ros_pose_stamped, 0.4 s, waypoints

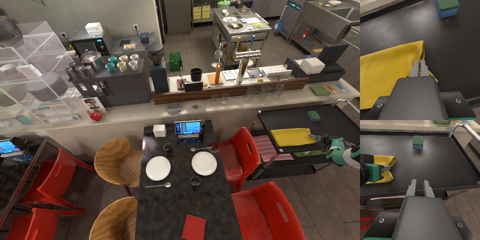R 274 -248 947, 77 -13 -62, -17 -99 0, 20. L 397 -118 877, 69 -8 -72, -20 -98 -9, 4. Base. Camera -207 956 2026, 62 1 -78, -8 -99 -7
right_pose: {position: {x: 0.2741, y: -0.2477, z: 0.9471}, orientation: {x: 0.896, y: -0.076, z: 0.435, w: 0.037}}
right_gripper: {position: 0.0200}
left_pose: {position: {x: 0.3971, y: -0.1182, z: 0.8774}, orientation: {x: -0.921, y: 0.112, z: -0.374, w: 0.003}}
left_gripper: {position: 0.0041}
base: {forward: 0.0000, left: 0.0000, turn_left: 0.000}

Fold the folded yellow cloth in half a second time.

right_pose: {position: {x: 0.2742, y: -0.2480, z: 0.9472}, orientation: {x: 0.896, y: -0.077, z: 0.436, w: 0.037}}
left_pose: {position: {x: 0.3979, y: -0.0843, z: 0.9096}, orientation: {x: -0.900, y: 0.060, z: -0.426, w: -0.064}}
left_gripper: {position: 0.0034}
base: {forward: 0.0002, left: 0.0000, turn_left: 0.000}
